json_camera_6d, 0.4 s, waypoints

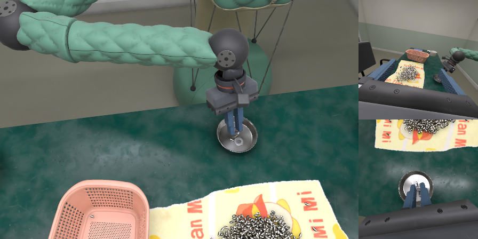R 138 20 781, 18 80 58, -91 36 -22, 12. L 506 28 516, -96 27 -9, -27 -81 52, 110. Camera 759, 2 -48 -88
{"right": {"position": [0.138, 0.020, 0.781], "rotation": [0.381, 0.489, -0.785, -0.908, 0.359, -0.218], "gripper": 0.012}, "left": {"position": [0.506, 0.028, 0.516], "rotation": [-0.071, -0.527, -0.847, -0.274, -0.806, 0.525], "gripper": 0.110}}

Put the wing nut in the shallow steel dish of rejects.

{"right": {"position": [0.138, 0.015, 0.817], "rotation": [0.439, 0.468, -0.767, -0.874, 0.421, -0.243], "gripper": 0.007}, "left": {"position": [0.505, 0.027, 0.516], "rotation": [-0.071, -0.528, -0.846, -0.274, -0.805, 0.526], "gripper": 0.110}}
